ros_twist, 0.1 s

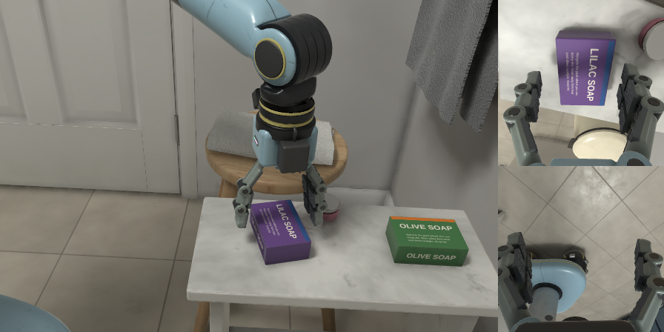R 629 -243 677, -1 0 -100, 0 -100 0, 104. L 318 473 544, 0 0 -100, 50 86 0, 82. Camera 645 97 955, -60 58 -56, 68 73 4

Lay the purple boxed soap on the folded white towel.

right_twist: {linear: {x: -0.001, y: -0.001, z: 0.000}, angular: {x: 0.00, y: 0.00, z: 0.00}}
right_gripper: {position: 0.104}
left_twist: {linear: {x: 0.003, y: -0.012, z: -0.076}, angular: {x: 0.00, y: 0.00, z: 0.00}}
left_gripper: {position: 0.081}
